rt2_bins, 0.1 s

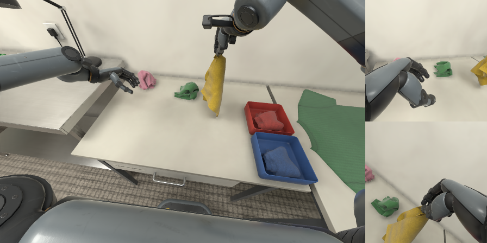R 594 -72 1125, 30 2 -96, 95 6 30, 0, tips 18 44 121, 25 59 124, 6 55 123, -14 43 56. L 575 284 968, -6 -71 -71, -100 8 0, 46, tips 17 -15 124, 26 -78 125, 6 -78 125, -15 -78 121. Base. Head 6 52. Camera 125 8 1316, 61 6 -79, 10 -99 0

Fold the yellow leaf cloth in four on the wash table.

0 124 130 133 127 126 128 255 128 128 128 128 128 128 128 128 128 128 128 128 128 128 128 128 128 128 132 128 128 128 128 128 128 128 128 128 128 128 128 128 128 128 128 128
